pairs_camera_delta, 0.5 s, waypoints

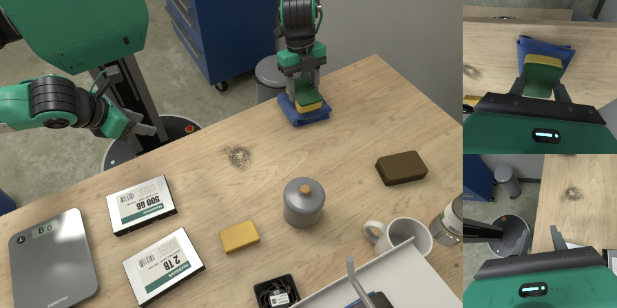R -198 -68 750, 51 11 85, 67 58 -47, 44. L 190 -160 873, 19 79 59, 95 -30 10, 53. Camera 1614, -9 -55 -83

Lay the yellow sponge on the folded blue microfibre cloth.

R: position x=+0 y=+1 z=+0 rotation rx=-0.1 ry=+0.2 rz=-0.2 | L: position x=+1 y=+11 z=+16 grip=-1
